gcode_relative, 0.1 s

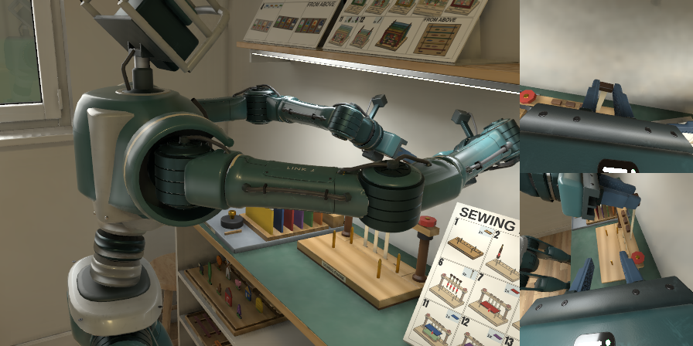R 563 -185 300, -7 79 -60, 99 10 1, 47. L 619 -55 315, 88 9 -46, 10 -99 -1, 25. Base. Camera -128 -950 615, 37 88 -30, 92 -38 2

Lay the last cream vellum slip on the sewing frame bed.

T2 G91 G1 X0.0 Y0.1 Z-14.8 A0.0 B0.0 C0.0 S0.0
